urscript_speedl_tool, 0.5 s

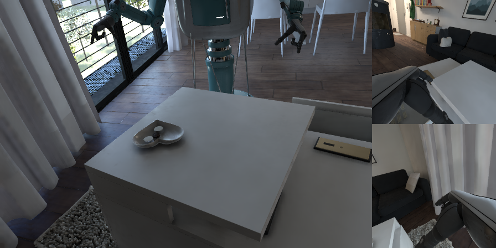R -436 322 1362, 21 61 -76, -97 2 -25, 72, tips 15 -12 123, 16 105 124, 6 44 75. L 411 429 1260, -65 67 -37, -60 -14 79, 72, tips 15 12 123, 16 -105 124, 6 -44 75. Camera 1157, -6 53 85, 99 12 0

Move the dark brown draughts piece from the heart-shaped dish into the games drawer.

speedl(in_tool([-0.074, 0.002, 0.059, 0.00, -0.02, 0.00]), a=5) # right
rq_move(64) # right
set_thumb([0.000, 0.000, 0.000]) # right
set_index([0.000, 0.000, 0.000]) # right
set_middle([0.000, 0.000, 0.000]) # right
speedl(in_tool([-0.067, -0.012, 0.061, -0.01, -0.01, -0.01]), a=5) # left
rq_move(64) # left
set_thumb([0.000, 0.000, 0.000]) # left
set_index([0.000, 0.000, 0.000]) # left
set_middle([0.000, 0.000, 0.000]) # left
